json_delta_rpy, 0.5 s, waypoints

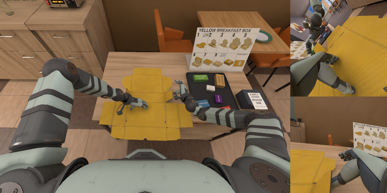R 572 -192 798, 51 56 -65, 85 -44 28, 81, tips 13 -6 103, 18 89 104, 3 90 106, -10 90 102. L 438 43 753, 1 -3 -100, -9 100 -3, 81, tips 12 10 103, 18 -89 104, 3 -92 105, -11 -90 102. Base. Head 0 60. Camera 118 0 1467, 50 0 -87, 0 -100 0

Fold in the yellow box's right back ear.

{"right": {"position": {"x": 3.6, "y": 67.8, "z": 11.4}, "rotation": {"roll": -15.5, "pitch": -0.9, "yaw": -4.8}, "thumb": {"thumb_x": 2.6, "thumb_y": -0.1, "thumb_z": -0.1}, "index": {"index_x": 0.1, "index_y": -0.2, "index_z": 0.1}, "middle": {"middle_x": 0.1, "middle_y": 0.0, "middle_z": 0.0}, "ring": {"ring_x": -0.4, "ring_y": -0.2, "ring_z": 0.2}}, "left": {"position": {"x": -0.5, "y": 1.6, "z": -8.8}, "rotation": {"roll": 1.9, "pitch": 0.5, "yaw": 0.4}, "grip": 0.91, "thumb": {"thumb_x": 0.0, "thumb_y": -5.8, "thumb_z": 0.7}, "index": {"index_x": 0.0, "index_y": 0.3, "index_z": 0.1}, "middle": {"middle_x": -3.1, "middle_y": 1.0, "middle_z": 0.7}, "ring": {"ring_x": 0.4, "ring_y": 0.2, "ring_z": 0.1}}, "base": {"forward": -0.1, "left": -0.2, "turn_left": 0.0}}
